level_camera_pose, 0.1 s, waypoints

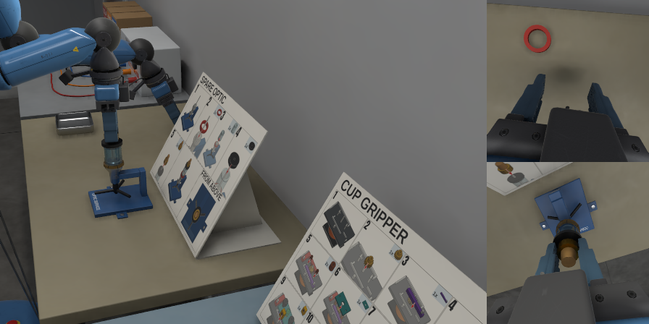R -291 523 1259, 1 100 0, 16 0 -99, 31. L -190 640 1674, 41 91 9, 22 0 -98, 64. Base. Camera 702, 1 42 91, 100 -2 0
R427631565501600500516500401031 L453660668541591509522500402064 B500500500

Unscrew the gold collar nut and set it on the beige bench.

R427630565501600500525500403020 L453660668541591510522501402064
